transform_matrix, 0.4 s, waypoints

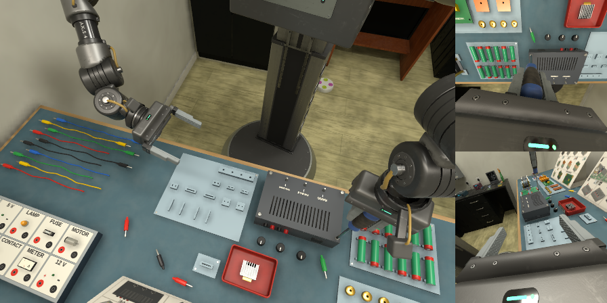R 512 -85 168, -11 96 -25, 99 12 0, 110. L 517 342 215, 0 0 -100, -3 -100 0, 29. Base. Camera 777 200 719, -45 -28 -85, -50 86 -2
right matrix: -0.026 0.993 -0.113 0.512 0.252 0.116 0.961 -0.085 0.967 -0.004 -0.254 0.168; gripper: 0.110
left matrix: 1.000 -0.032 0.000 0.517 -0.032 -0.999 0.004 0.342 0.000 -0.004 -1.000 0.215; gripper: 0.029
base: 0.000 0.000 0.000

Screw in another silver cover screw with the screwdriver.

right matrix: -0.026 0.994 -0.105 0.512 0.248 0.108 0.963 -0.086 0.968 -0.001 -0.250 0.167
left matrix: 0.645 -0.764 0.002 0.517 -0.764 -0.645 0.004 0.342 -0.002 -0.005 -1.000 0.213; gripper: 0.000
